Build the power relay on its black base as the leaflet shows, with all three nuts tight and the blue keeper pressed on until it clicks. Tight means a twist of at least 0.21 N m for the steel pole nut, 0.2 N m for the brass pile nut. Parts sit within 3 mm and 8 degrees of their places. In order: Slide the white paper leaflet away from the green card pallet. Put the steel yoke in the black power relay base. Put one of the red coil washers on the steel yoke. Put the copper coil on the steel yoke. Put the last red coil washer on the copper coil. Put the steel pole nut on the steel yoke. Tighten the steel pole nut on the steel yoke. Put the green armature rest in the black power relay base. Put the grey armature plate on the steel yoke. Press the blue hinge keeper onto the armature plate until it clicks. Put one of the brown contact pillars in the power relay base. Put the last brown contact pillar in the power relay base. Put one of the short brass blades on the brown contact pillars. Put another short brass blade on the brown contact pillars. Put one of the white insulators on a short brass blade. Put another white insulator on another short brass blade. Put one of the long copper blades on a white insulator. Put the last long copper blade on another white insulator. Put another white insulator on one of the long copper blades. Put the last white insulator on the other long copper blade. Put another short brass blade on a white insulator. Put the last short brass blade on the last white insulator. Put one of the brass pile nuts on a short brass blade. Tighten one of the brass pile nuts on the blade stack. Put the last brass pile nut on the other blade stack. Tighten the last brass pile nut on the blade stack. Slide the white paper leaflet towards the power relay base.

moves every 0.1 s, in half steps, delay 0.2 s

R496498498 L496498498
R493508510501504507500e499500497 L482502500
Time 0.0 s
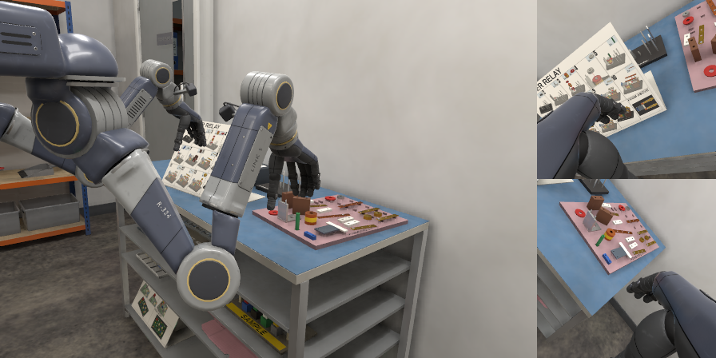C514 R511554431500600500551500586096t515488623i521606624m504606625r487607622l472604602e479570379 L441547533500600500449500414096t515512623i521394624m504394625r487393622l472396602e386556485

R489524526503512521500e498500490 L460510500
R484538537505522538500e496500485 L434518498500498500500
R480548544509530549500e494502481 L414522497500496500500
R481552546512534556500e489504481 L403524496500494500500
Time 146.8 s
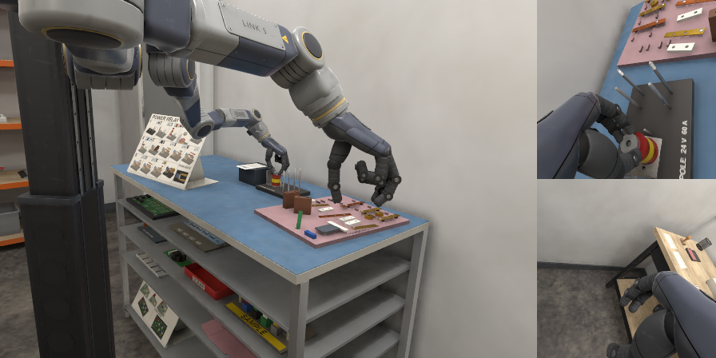C514 R538541394501600499600499500049t515514625i524579626m506578625r490540566l479540560e461480332 L511586620502600499403502526017t517468623i524436625m504436625r490460559l479460553e440532569

L499496498500498500500t499488496i498506498m500506497
L499496498500492500500t500496499i499502499m500502499r500501501l500500501
L499496498501480502500t501500500i500499500m500499500
L499498498501448502500t501501500i500497500m500498500
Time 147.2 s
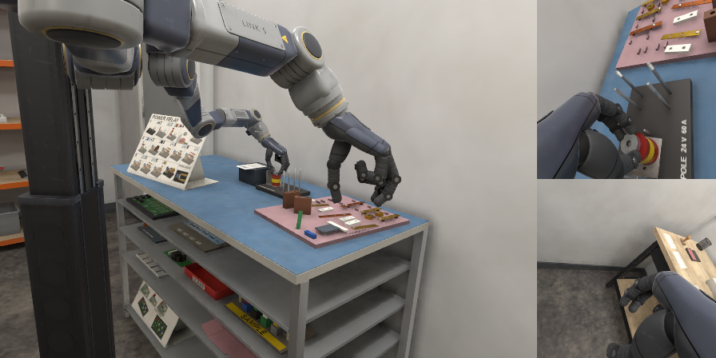C514 R537541394501600499600499500049t515514625i524579626m506578625r490540566l479540560e461480332 L511586620502600499403502525019t515469624i524436625m505435625r490459557l479459552e440533569

L498498497500416500500t501502500i500496500m500497500e445556455
L497498495502408499500t501504500i500496500m500496500r500500501
L500498496502410499500t500507500i500494500m500496500r500500503l500500502
L502498496499410498500i499497500m501497500r500500504l500500503
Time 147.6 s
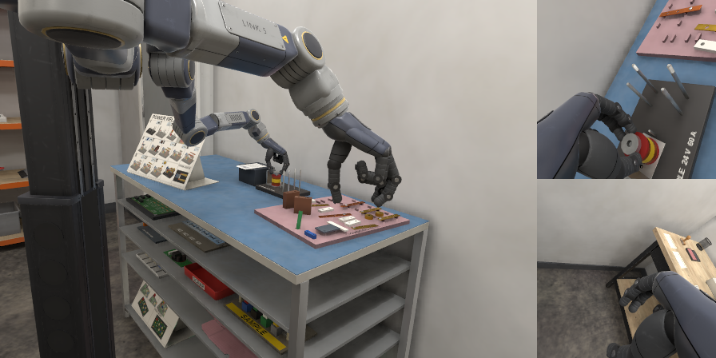C514 R537541394501600499600499500049t515514625i524579626m506578625r490540566l479540560e461480332 L511585620501600501404501471026t516472624i524432625m505432625r491460559l478459553e430543560

L501500497500408500500t499503500r500501503l500500503
L499500498501406502500r500500502l500500503
L499500498500404500500r500500502
L500500500500430500500e536500501
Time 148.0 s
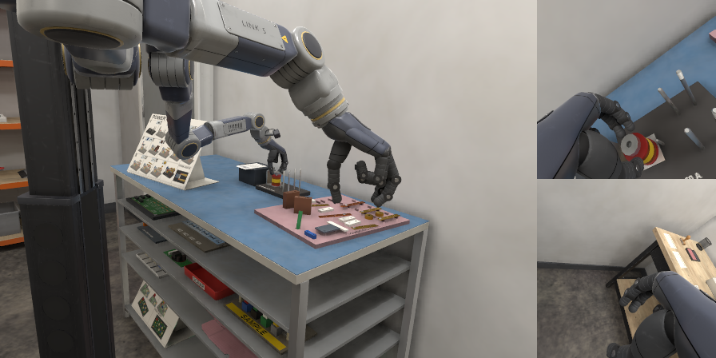C514 R537541394501600500600499500049t515514625i524579626m506578625r490540566l479540560e461480332 L511585619501600501438501421034t515478624i524428625m506429625r491460562l478459556e433550552

L497500499501470502500r500500502l500500501
Lr499500502l501502502
hold
Ll500501501
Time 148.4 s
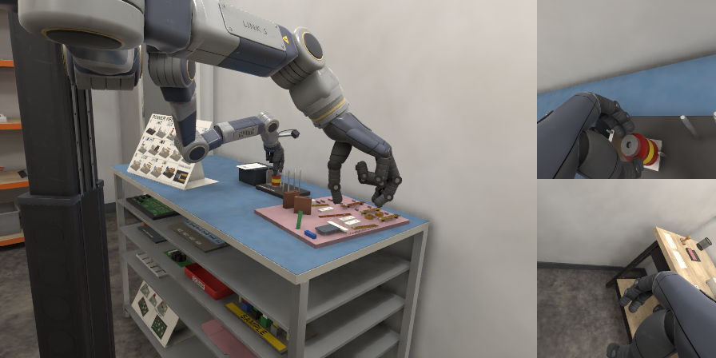C514 R538541394501600500600499500049t515514625i524579626m506578625r490540566l479540560e461480332 L512585619501600502475502403034t515478624i523429625m506429625r491460564l478459558e438550552

hold
L499500498
L499502498
Ll501500500
hold
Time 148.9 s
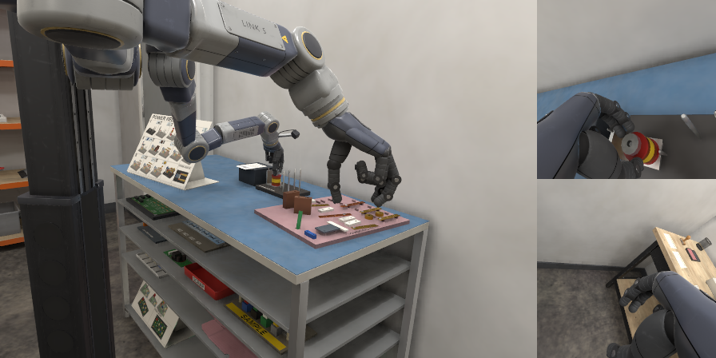C514 R537541394501600500600499500049t515514625i524579626m506578625r490540566l479540560e461480332 L511585619500600502474502403034t515478624i523429625m506429625r490460566l478461559e438550552

hold
L499498498500504500500t500496500i500504500m500504500
L499498498500510500500
L498498501500516500500t500496500m500504500
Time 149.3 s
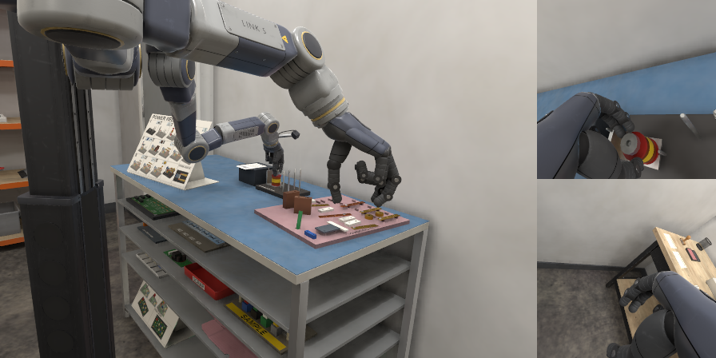C514 R537541394501600500600499500049t515514625i524579626m506578625r490540566l479540560e461480332 L512585619500600502472502404031t515476624i523430625m506431625r490460566l479461559e438550552

L497500499500528500500t500497500i500504500m500499500
L497500499500556500500t500497500m500499500
L496498498500580500500t500497500i500504500
L496498500500590500500t500501500i500499500m500501500
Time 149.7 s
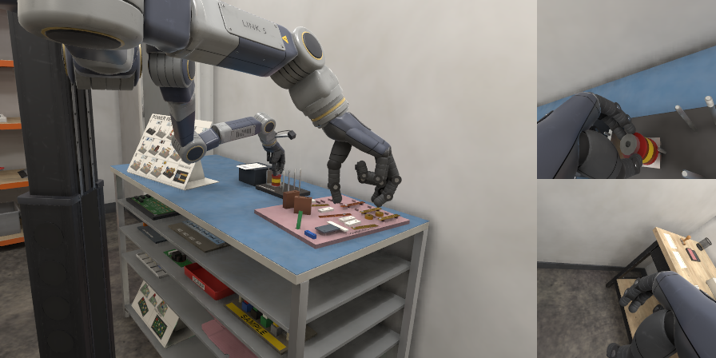C514 R537541394501600500600499500049t515514625i524579626m506578625r490540566l479540560e461480332 L512586619500600501442501418025t515472624i524434625m506431625r490460566l479461559e434550552

L496498500499594498500t501489497i499505498m500506498r500499499l500500499e478462540
L496498500499594498500t502474490i498512496m500514495r500499498l500500497
L495498503499592498500t504461481i498519493m499520491r500500497
L498498504499594498500t503465482m499518492r500500497
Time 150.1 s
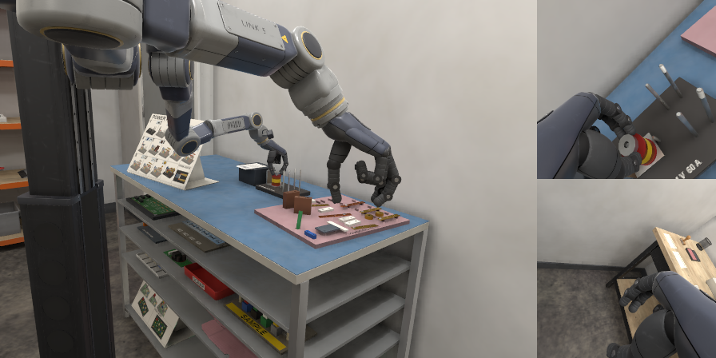C514 R537541394501600500600499500049t515514625i524579626m506578625r490540566l479540560e461480332 L511586619501600501406501467018t517468623i523436624m506433624r490460565l479461558e430543560

L499496503499588498500t502465483i498519493m499519492r500500497l501499498
L501496502499554498500r500500497l501499498
Lt500467484i496517494m500517493l501499498
L500496500t499470486i496513495m500514494r500499497l500499498
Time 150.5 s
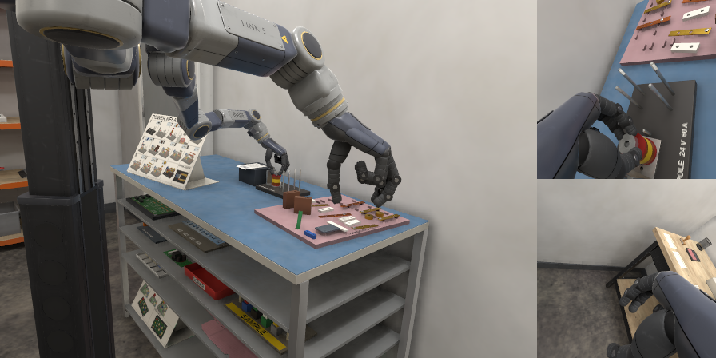C514 R537541394501600500600499500049t515514625i524579626m506578625r490540566l479540560e461480332 L511586619501600499403501525015t519467623i525439624m505436624r490460561l479460555e440532569

L500496500502500499500t497475490i497511497m500511496l500500498
Lt496480492i498509497m501509496r500499497l500500498
Lt496482493i499508497m501508497l500499498
L499500498t495485495i499507498m501507498r500499498
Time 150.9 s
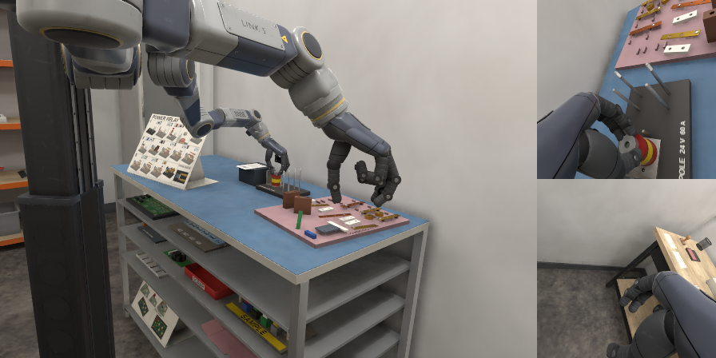C514 R537541394501600500600499500049t515514625i524579626m506578625r490540566l479540560e461480332 L511586619502600500403502526016t519468623i524438625m505435624r490459558l478459553e440532569

hold
Li499506498r500499499
Lr500499499
Lt498486496i499504499m500506498
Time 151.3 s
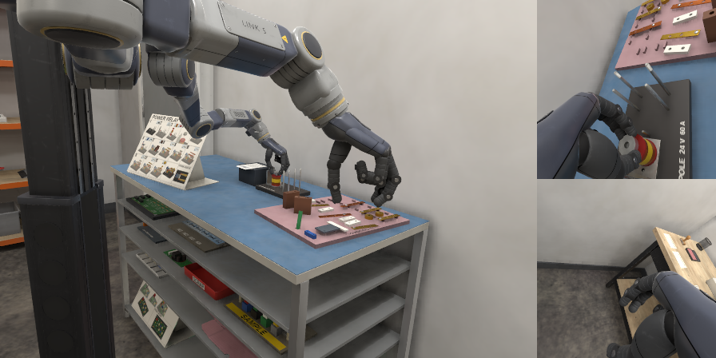C514 R537541394501600500600499500049t515514625i524579626m506578625r490540566l479540560e461480332 L511586619502600500403502526018t516469623i524439624m506434625r490458556l478458551e439532569

L501498502500496500500t499494499i500502500m500503499
L502498503500488500500t500501500i500499500m500499500r500501500
L499500503499458503500t500502500i500498500m500498500
L498500501499422503500t500502500i500497500m500497500
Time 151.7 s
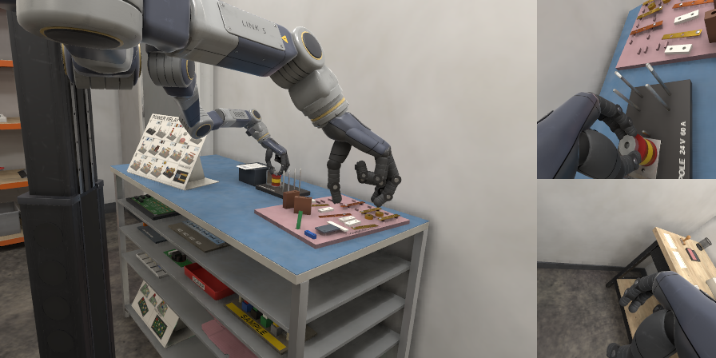C514 R537541394501600500600499500049t515514625i524579626m506578625r490540566l479540560e461480332 L511586619502600500402502522019t516470624i524438625m506434625r490458556l478458551e439533568

L498498497500406500500t500503500i500496500m500496500e461566442
L498496497502404499500t500505500i499495500m500495500r500501502l501502502
L499496498502406499500i499494500m500497500r500501506l501502503
L502498496500406500500i500496500m500499500r500500505l501502506
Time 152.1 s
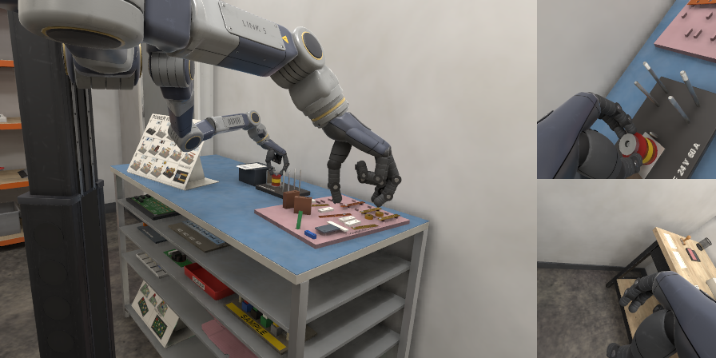C514 R537541394501600499600499500049t515514625i524579626m506578625r490540566l479540560e461480332 L511586619501600501409501458028t516474624i524433625m506429625r490459557l478459552e431546558

L502500496500404500500r500500504l500501505
L502500499500402500500t500501500r500500502
L500500500501426502500r500500502l500500502
L499498498501468502500r500500502l500500502
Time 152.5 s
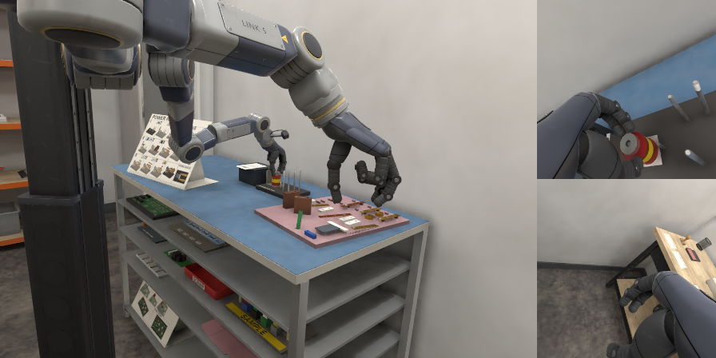C514 R537541394501600500600499500049t515514625i524579626m506578625r490540566l479540560e461480332 L512586619501600501461501408033t515477624i524429625m506428625r490459562l479461557e437551551

Lr500500502
Lr500500502
L497500499
Lr500500501
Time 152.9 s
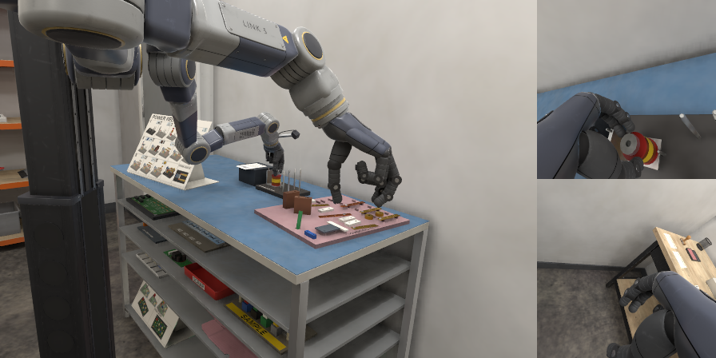C514 R537541394501600500600499500049t515514625i524579626m506578625r490540566l479540560e461480332 L511585619501600502474502403034t515477624i524429625m506428625r490459565l478461559e439551551

Lt500496500i500504500m500505500
L497500499500504500500
L497500499500508500500m500505500
L497498499500516500500t500497500i500504500m500505500
L497498499500530500500m499500500
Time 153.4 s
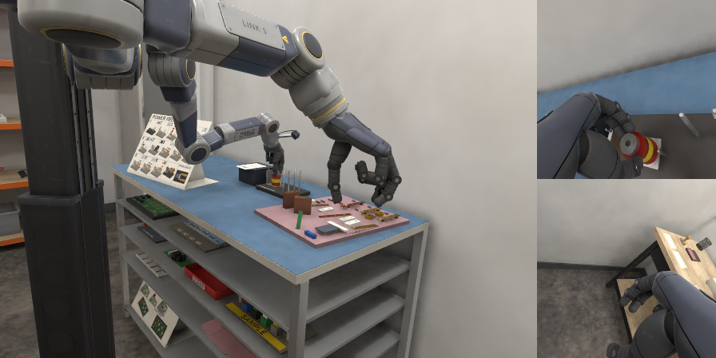C514 R538541394501600500600499500049t515514625i524579626m506578625r490540566l479540560e461480332 L512586619500600502471502404026t516474624i524432625m506432625r490459566l478461559e439551551

L497498499500558500500t499497501i500504501m500499500
L496500498500582500500t499500500i499500500m500501499
L496498498499592498500t501485496i498507498m500510497r500500499l501500499e467474530
L496498500499594498500t503471488i497515494m499518493r500500497l501500497
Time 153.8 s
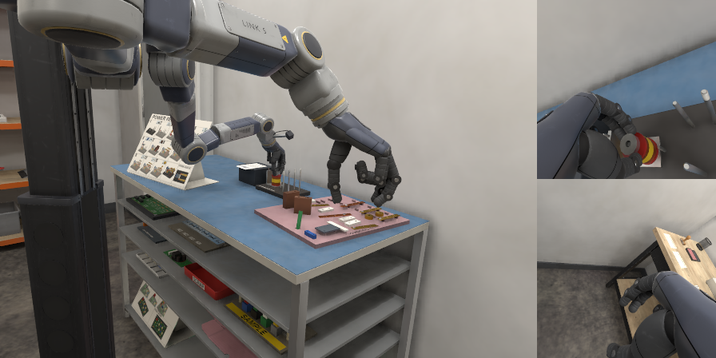C514 R537541394501600500600499500049t515514625i524579626m506578625r490540566l479540560e461480332 L511586619500600501441501419024t515472625i524434626m506432626r490459566l478461559e434551552

L496498500499594498500t504466484i498518493m499521491
L496498500500594500500t502468485i498516494m499518492r500500497
L497498502500594500500m500519492r500500497l501500498
L498498501499584498500t499471487i498515495m500518492l501500498
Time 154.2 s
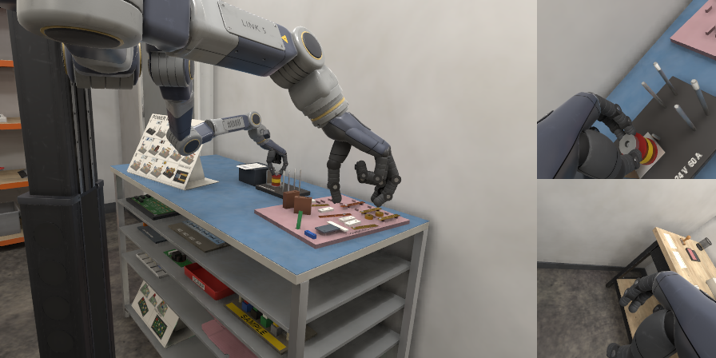C514 R537541394501600500600499500049t515514625i524579626m506578625r490540566l479540560e461480332 L511586619501600501401501486016t518467623i524437624m505435625r490460563l479461557e433541562

L500496500499550498500t498473488i498514495m501516493r500500497l500500498
Lt496476490i498512496m500514494r500500497l500500498
Lt495480493i498509498m501512496l500500498
Lt495484494i499507498m500510496r499499497l500499498
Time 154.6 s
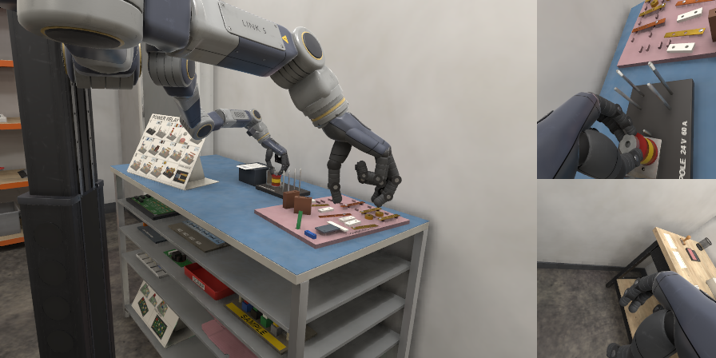C514 R538541394501600500600499500049t515514625i524579626m506578625r490540566l479540560e461480332 L511586620501600500403501525017t519468623i523437624m506436625r491460559l479461554e440532569

Lt496489497i500505499m500507498r500499499
L498498501500494500500t500496499i500501499m500503499r500500501l500500501
L498498501500482500500t502500500i500499500m500500499
L497500499500448500500t502501500i499497500m500498500
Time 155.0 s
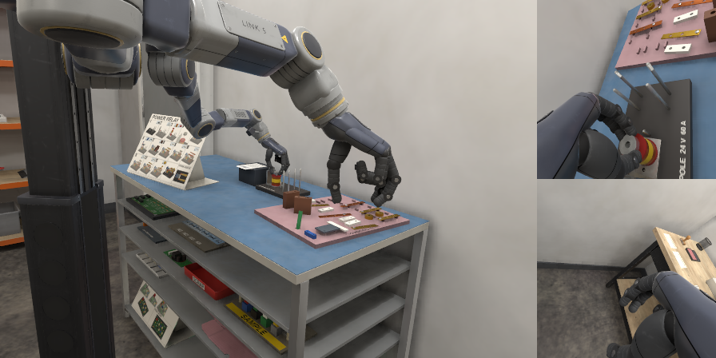C514 R537541394501600500600499500049t515514625i524579626m506578625r490540566l479540560e461480332 L511586619501600500403501525018t517470624i524438625m506435626r490459557l479460552e440533568

L499500498500416500500t501502499i499496500m499497499
L498498497500406500500t500504500i500496500m499496500e458556449
L500496496500408500500t499506500i500494500m500495500r500500502l500500502
L501498494500408500500t498505500i500494500m501497500l500500503
